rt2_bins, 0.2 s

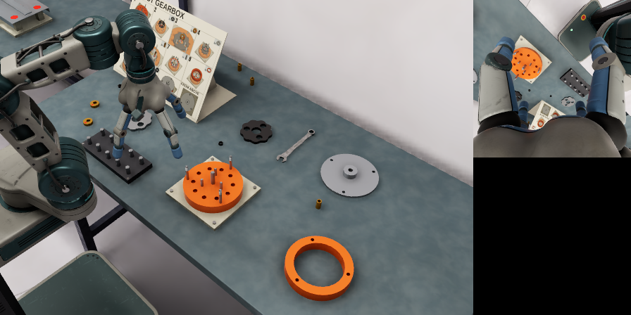R 293 -254 1157, 0 0 -100, 0 100 0, 160, tips 0 -93 158, 93 0 158, 0 93 158, -93 0 158. Base. Camera -183 -997 1966, 50 49 -72, 70 -71 0

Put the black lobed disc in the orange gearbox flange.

0 128 128 128 128 128 128 0 128 128 128 128 128 128 128 128 128 128 128 128 139 128 138
